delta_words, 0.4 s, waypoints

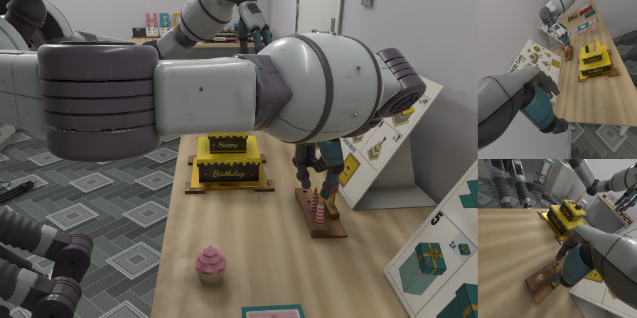R 152 378 732, 0 100 0, -59 0 81, 16, tips 21 33 153, 23 83 154, 9 54 92. L 42 235 1272, 0 100 0, -51 0 86, 68, tips 22 -14 153, 30 -102 155, 6 -102 154. Base. Camera 1239, 0 40 92, 100 0 0

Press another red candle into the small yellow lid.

R down 22 away 1 tipaway 0 open 1t500499500i499501500m500500500 L right 0 open 1t500500500i500500500m500500500 B500500500
